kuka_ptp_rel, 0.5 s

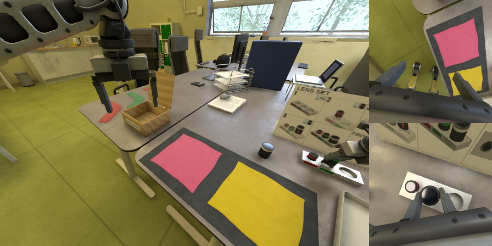R joints 62 102 -94 67 119 -41 -23, 280 -734 68, 37 -16 -91, -39 -92 0, 39. L joints 108 11 -81 72 -76 107 -115, 466 22 337, 0 0 -100, 0 -100 0, 110. Torso joints 337. Base. Camera 124 -25 497, 78 -23 -58, -28 -96 0

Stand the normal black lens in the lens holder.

R: PTP_REL {A1 -0.21, A2 -0.12, A3 -0.65, A4 0.37, A5 0.33, A6 0.89, A7 0.08}
R: GRIP(29.6)
L: PTP_REL {A1 0.00, A2 -0.04, A3 -0.01, A4 -0.06, A5 -0.01, A6 0.01, A7 -0.02}
